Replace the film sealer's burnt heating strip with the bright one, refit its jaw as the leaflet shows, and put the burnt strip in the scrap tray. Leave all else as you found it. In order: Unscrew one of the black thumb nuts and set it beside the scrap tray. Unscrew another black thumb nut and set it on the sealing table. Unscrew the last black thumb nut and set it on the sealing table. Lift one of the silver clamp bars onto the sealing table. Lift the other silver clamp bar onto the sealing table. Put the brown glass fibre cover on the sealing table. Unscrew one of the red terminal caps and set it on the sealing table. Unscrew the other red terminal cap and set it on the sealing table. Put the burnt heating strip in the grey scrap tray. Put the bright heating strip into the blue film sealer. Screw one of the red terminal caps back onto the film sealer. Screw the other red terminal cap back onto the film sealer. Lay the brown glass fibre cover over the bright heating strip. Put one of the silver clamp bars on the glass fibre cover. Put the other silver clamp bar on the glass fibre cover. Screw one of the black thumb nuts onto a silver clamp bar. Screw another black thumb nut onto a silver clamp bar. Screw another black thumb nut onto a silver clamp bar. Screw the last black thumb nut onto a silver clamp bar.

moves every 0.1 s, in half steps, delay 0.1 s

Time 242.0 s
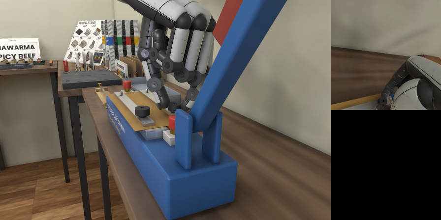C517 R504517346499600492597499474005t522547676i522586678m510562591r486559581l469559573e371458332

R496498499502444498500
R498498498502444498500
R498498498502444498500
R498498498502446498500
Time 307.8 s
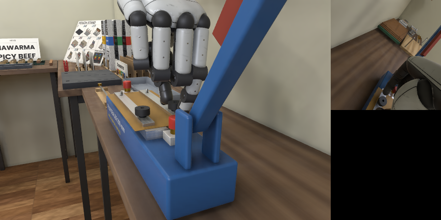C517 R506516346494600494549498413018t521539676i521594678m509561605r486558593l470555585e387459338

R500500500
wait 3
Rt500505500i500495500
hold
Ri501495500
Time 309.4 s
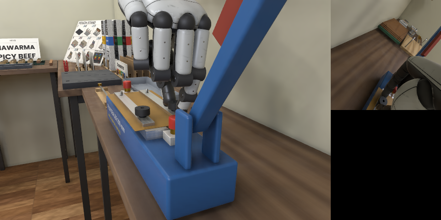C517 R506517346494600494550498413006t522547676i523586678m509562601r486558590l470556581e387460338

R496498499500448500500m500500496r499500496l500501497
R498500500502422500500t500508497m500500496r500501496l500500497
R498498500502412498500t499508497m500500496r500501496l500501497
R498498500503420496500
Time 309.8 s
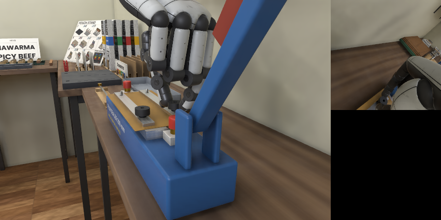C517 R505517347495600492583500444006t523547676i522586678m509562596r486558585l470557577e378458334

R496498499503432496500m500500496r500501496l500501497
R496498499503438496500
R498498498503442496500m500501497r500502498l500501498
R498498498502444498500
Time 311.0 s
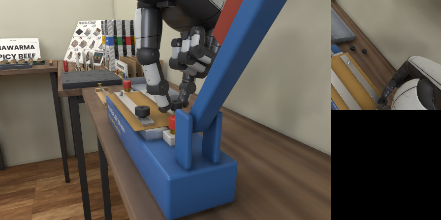C517 R503517345507600495570499571006t522547676i522586678m509564589r486561580l469559573e380458331

R500498498502422502500
R500500498502422502500
R500500498501432504500
R500500500501446504500
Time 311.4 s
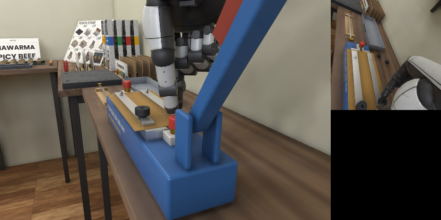C517 R503516343510600500520498598006t522547676i522585678m509564589r486561580l469559573e398462328

R500500500501470504500
hold
R500498500500498502500
hold
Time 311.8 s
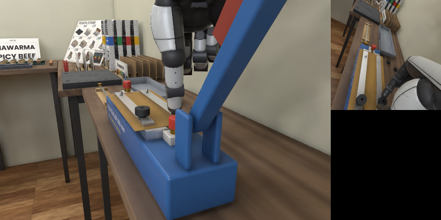C517 R503517343508600502502498600007t522547676i522585678m509564589r486561580l469559573e407466327

hold
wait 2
R498496500
hold
R500494500
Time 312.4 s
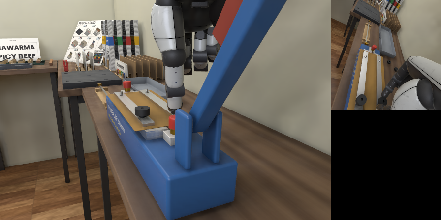C517 R503516343508600502501498600007t522547676i522585678m509564589r486561580l469559573e407466327

hold
R498496500
R498494500
R498490498
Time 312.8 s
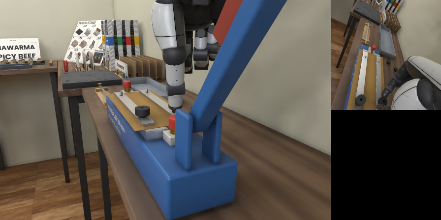C517 R503516343508600502501498600007t522547676i522585678m509564589r486561580l469559573e408466327

R498490498
R498492500
R498492500
R498492500
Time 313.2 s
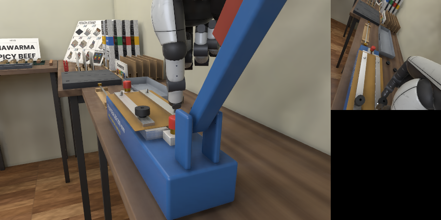C517 R503514343508600502501498600006t522547676i522585678m509564589r486561580l469559573e408466327

R498494500
hold
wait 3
R498496500
hold
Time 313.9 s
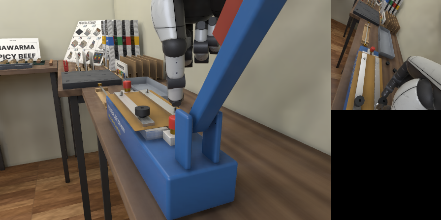C517 R503513343508600502501498600006t522547676i522585678m509564589r486561580l469559573e408466327

hold
hold
R497496504500506500500
R499492508500510500500
R501490514500516500500
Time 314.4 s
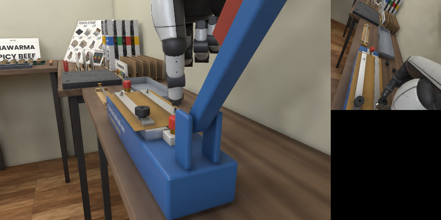C517 R503513343508600502503498600006t522547676i522585678m509564589r486561580l469559573e407466327

R505494517500522500500
R508496522500530500500
R510498524500534498500
R511500528500536498500
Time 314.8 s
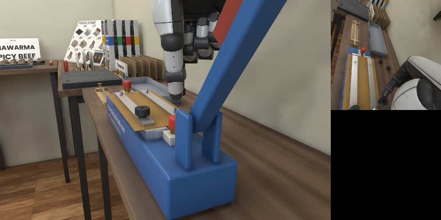C517 R505512347507600500519499598006t521547676i522585678m509564589r486561580l469559573e404464328

R511500528501536496500
R509500528501536496500
R509498528501536496500
R509502528500536498500
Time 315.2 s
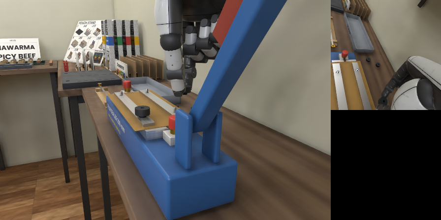C517 R507512353506600498544499590006t521547676i522585678m509564589r486561580l469559573e397462330

R509504528500536498500
R509508526499534496500
R509510526499534496500
R510514524500536498500
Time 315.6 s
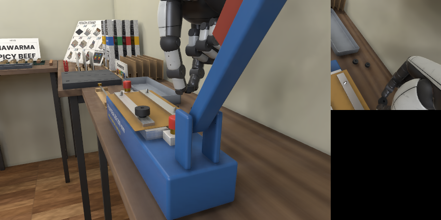C517 R509513360506600496567499575006t521547676i522585678m509564589r486561580l469559573e390460332

R509518520500536498500
R507522520498536498500
R504524521498534498500
R505528525499530496500
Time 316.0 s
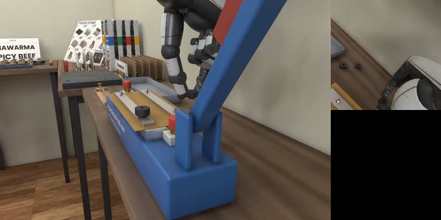C517 R512518365504600495584499554006t521547676i522585678m509564589r486561580l469559573e386459334

R509536530499522496500
R515544539500510498500
R524548547
R533542553
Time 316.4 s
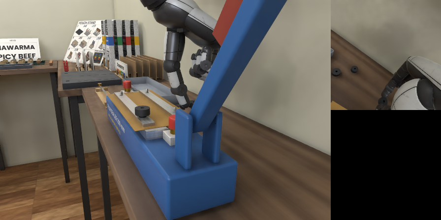C517 R514525372504600494592499540006t521547676i522585678m509564589r486561580l469559573e387459335

R539532554
R538520550
R533514541
R522512526500502498500
